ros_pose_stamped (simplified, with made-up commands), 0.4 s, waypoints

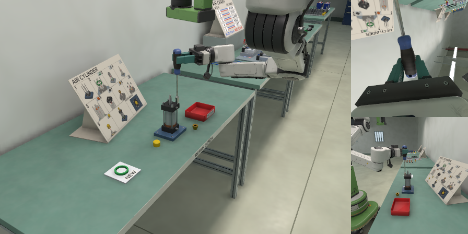R 820 -154 339, 34 94 0, -94 34 -1, 33. Base. Camera -52 676 684, 65 -61 -45, -68 -73 1
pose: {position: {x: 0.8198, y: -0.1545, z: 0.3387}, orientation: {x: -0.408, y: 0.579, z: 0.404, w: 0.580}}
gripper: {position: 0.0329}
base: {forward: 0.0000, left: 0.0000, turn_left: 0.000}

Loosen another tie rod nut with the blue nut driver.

pose: {position: {x: 0.8192, y: -0.1549, z: 0.3523}, orientation: {x: -0.408, y: 0.581, z: 0.400, w: 0.580}}
gripper: {position: 0.0006}
base: {forward: 0.0001, left: 0.0001, turn_left: 0.000}
